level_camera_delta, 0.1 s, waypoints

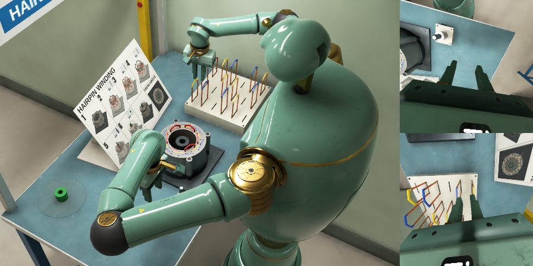R 17 1151 1322, 0 100 -1, -95 0 31, 18. L -116 1113 770, 1 100 0, -49 0 -87, 44. Base. Camera 1334, 1 74 67, 100 -2 0

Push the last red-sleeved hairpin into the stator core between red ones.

R528498570500510500500 L500499500500500501500 B500500500
